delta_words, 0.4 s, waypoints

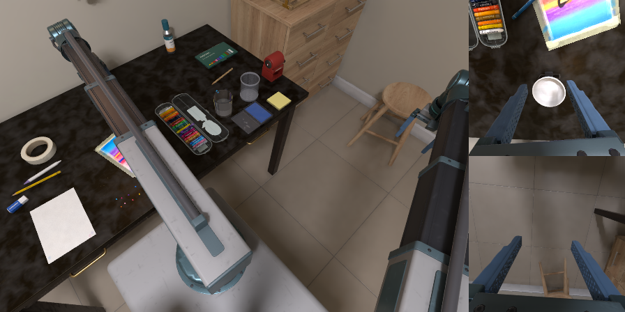R 585 686 496, 0 100 0, -67 0 75, 80. L -485 685 739, 9 99 8, -74 12 -66, 63. Camera 834, 0 84 54, 100 0 0

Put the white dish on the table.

R right 0 tipaway 0 L left 42 up 3 away 16 tipaway 3 tipright 4 close 10
